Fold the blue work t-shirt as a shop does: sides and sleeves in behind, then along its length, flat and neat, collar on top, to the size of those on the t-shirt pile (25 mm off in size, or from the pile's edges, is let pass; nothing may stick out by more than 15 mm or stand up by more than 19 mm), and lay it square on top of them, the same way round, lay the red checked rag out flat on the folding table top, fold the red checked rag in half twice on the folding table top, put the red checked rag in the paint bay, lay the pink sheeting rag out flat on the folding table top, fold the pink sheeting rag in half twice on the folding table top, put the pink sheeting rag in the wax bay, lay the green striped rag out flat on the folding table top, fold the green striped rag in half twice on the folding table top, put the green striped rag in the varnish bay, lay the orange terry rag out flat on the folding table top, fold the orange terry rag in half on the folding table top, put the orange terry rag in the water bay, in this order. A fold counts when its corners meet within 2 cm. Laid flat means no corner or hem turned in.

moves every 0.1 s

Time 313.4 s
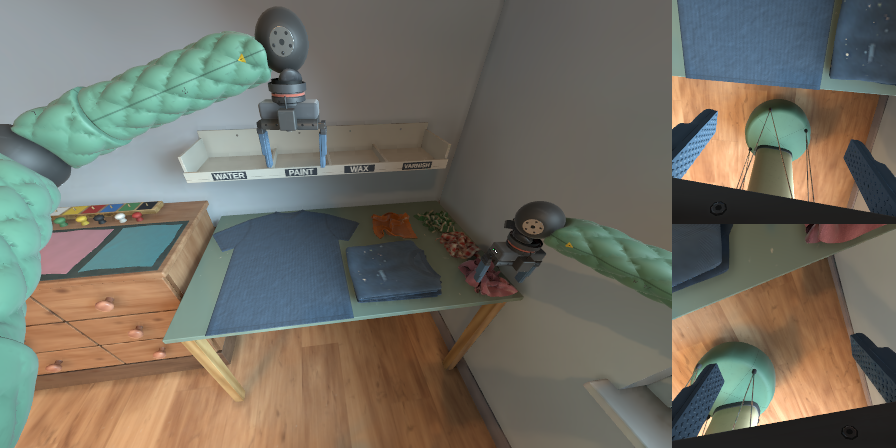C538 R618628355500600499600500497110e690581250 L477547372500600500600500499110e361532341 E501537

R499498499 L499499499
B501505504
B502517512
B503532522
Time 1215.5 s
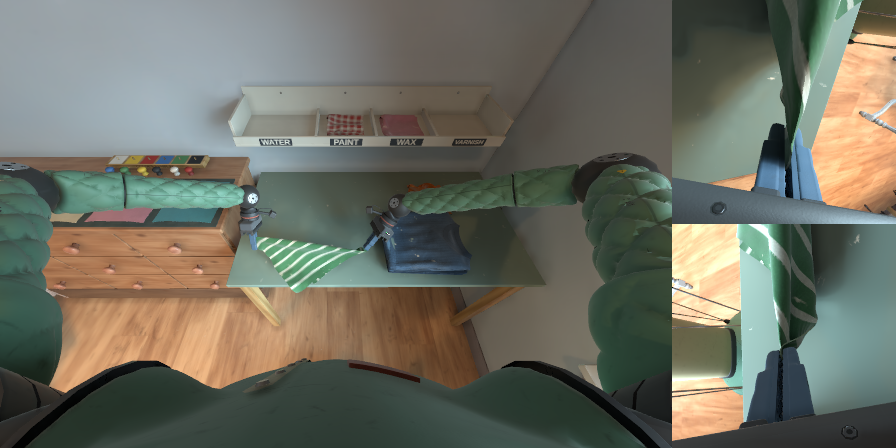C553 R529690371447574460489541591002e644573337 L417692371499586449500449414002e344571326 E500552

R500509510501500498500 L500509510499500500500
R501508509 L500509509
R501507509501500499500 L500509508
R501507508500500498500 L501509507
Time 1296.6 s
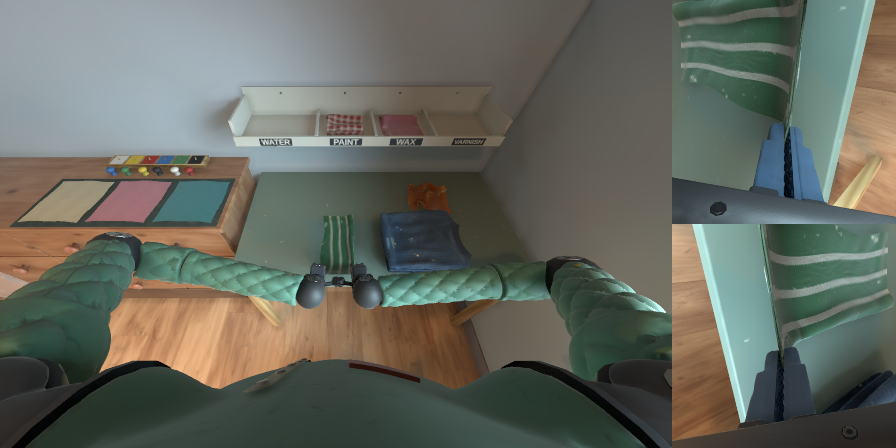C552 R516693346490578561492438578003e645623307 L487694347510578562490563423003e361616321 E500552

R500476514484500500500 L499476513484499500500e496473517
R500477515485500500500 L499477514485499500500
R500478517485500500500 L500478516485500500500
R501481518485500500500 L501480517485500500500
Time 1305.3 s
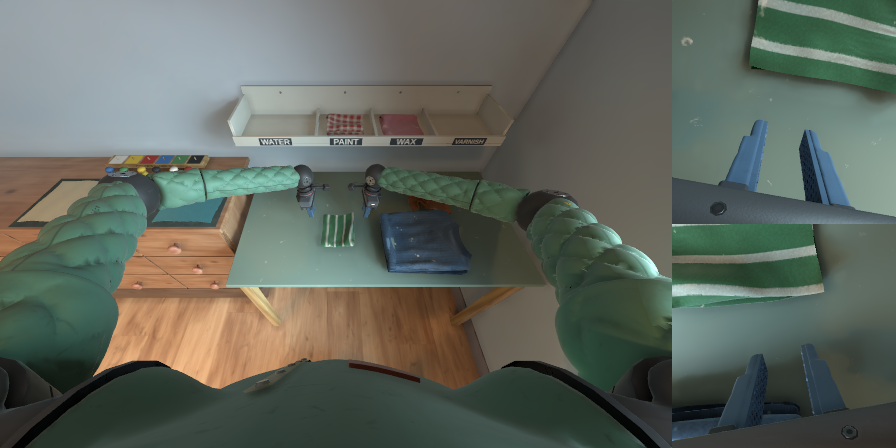C553 R532691417491600499492500600031e629599337 L473693419510600500491501400029e375591344 E500552

R499499499
hold
hold
hold
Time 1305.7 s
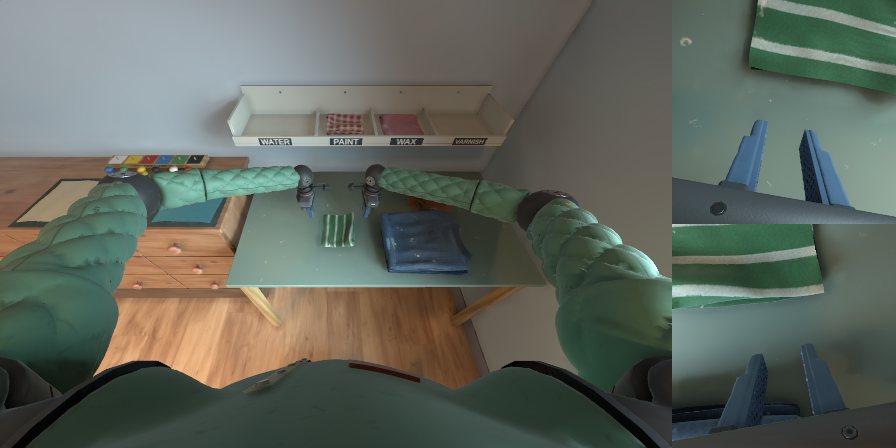C553 R532691417491600499492501600031e629599336 L473693418510600499491500400029e375591344 E500552

hold
R499498499500499500505 L499498498
R497498499501496500500 L496496496501500500500
R493498498501493499508 L492494494502500500505
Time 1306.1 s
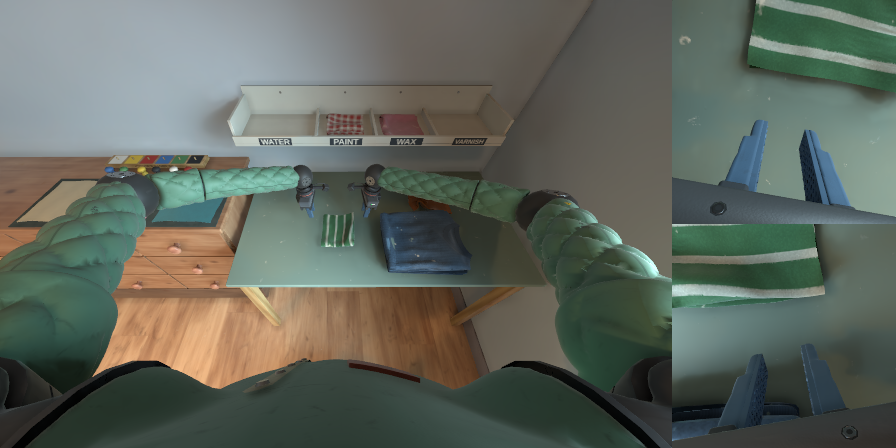C553 R532691417491600499489500599035e629599337 L472692418510600500491501400029e374590343 E500552

R489498497501489499500 L488491490503500500500
R485498497501486498506 L484490486504500500500
R485499497501484498500e480498513 L482490484505500500500
R485499498501484498505 L483491483505500500500
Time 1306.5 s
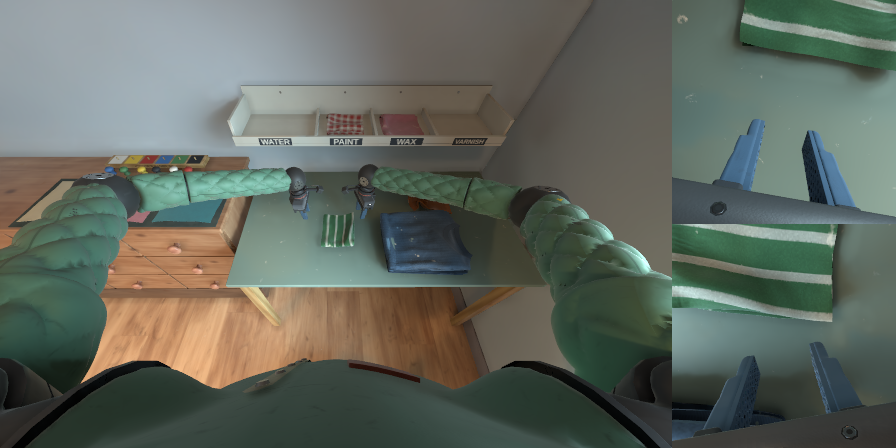C553 R526691416493600499470499595045e625598340 L466689413510599506491507401034e365588338 E500552

R487499499501484498500 L484491483504500500500
R488500498501484498506 L485492482504500500500
R487500498501484498500 L484492481504500500503e484495489
R487500498501484498506 L485493480504500500500
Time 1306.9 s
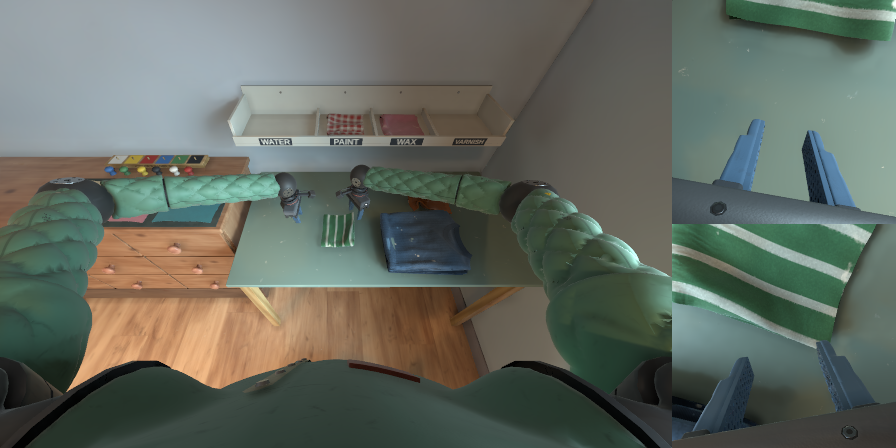C553 R520692416497600499448499585056e619597344 L459686405510599512491513401034e355585332 E500552

R488501498501484498500 L486494479504500500500
R488501498501484498505 L488496478504501500497
R488500499501485498500 L489497478504500501500
R489500500501485499500 L489498477505500501500
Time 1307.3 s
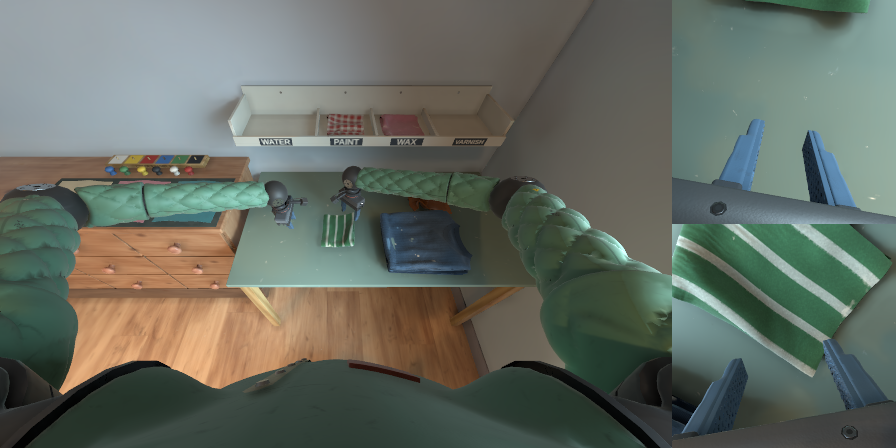C553 R515693416500600500429500570067e614596347 L453684396510598519491520402034e347584325 E500552

R488501499501484499500 L489498476507500500500
R488502499500484500505 L488497475508500500504
R488503499500484500500e480501508 L489498474509500500500
R489504499500484500500 L490498474509500500505
